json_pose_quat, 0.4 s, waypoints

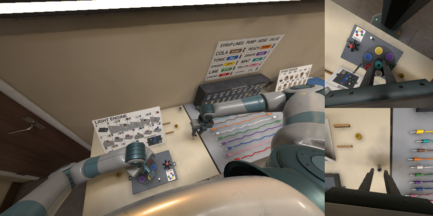R 404 -359 95, 0 0 -100, -18 -98 0, 38. L 285 35 125, 0 0 -100, -60 80 0, 28. Base. Camera 129 -24 810, 62 -18 -76, -28 -96 0
{"right": {"position": [0.404, -0.359, 0.095], "rotation": [0.001, -0.996, 0.092, 0.000], "gripper": 0.038}, "left": {"position": [0.285, 0.035, 0.125], "rotation": [0.002, 0.316, -0.949, -0.001], "gripper": 0.028}, "base": [0.000, 0.000, 0.000]}

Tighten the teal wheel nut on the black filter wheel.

{"left": {"position": [0.284, 0.035, 0.126], "rotation": [0.001, -0.038, -0.999, -0.002], "gripper": 0.018}}
